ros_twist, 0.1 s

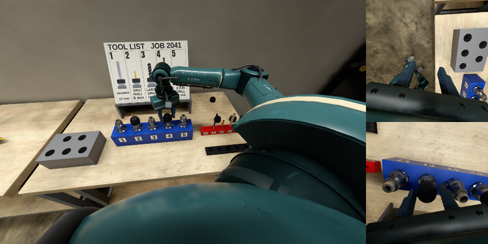R 456 -264 940, 0 0 -100, 20 98 0, 49. L 493 266 1052, 0 0 -100, 64 -77 0, 50. Base. Head -40 46. Camera 91 -52 1335, 53 -45 -72, -64 -76 0

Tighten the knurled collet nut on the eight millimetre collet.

right_twist: {linear: {x: 0.000, y: 0.000, z: 0.000}, angular: {x: 0.00, y: 0.00, z: 1.43}}
right_gripper: {position: 0.049}
left_twist: {linear: {x: 0.000, y: 0.000, z: 0.000}, angular: {x: 0.00, y: 0.00, z: 0.00}}
left_gripper: {position: 0.050}
cmd_vel: {linear: {x: 0.000, y: 0.000}, angular: {z: 0.00}}
head: {pan: 0.00, tilt: 0.00}
